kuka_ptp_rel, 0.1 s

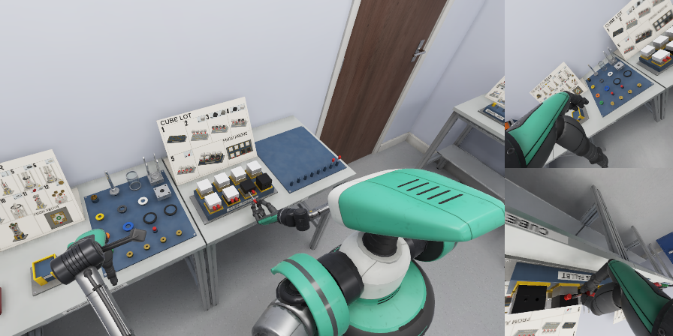R joints 62 31 -89 119 -3 -65 -69, 497 37 70, 100 9 3, -2 51 -86, 2, tips 15 36 124, 23 50 125, 6 56 126, -10 43 56, -22 42 51. L joints 68 115 -41 96 112 -73 -11, 369 565 332, -1 0 -100, -100 1 1, 96, tips 15 12 123, 21 -106 124, 4 -106 125, -13 -107 122, -28 -104 102. Torso joints 229. Base. Camera -69 468 1017, 57 -39 -72, -52 -85 6

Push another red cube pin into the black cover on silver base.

R: PTP_REL {A1 0.00, A2 -0.08, A3 0.01, A4 -0.16, A5 0.02, A6 0.08, A7 -0.01}
R: GRIP(0.0)
L: PTP_REL {A1 -0.04, A2 -0.05, A3 0.02, A4 -0.05, A5 -0.03, A6 0.00, A7 0.00}
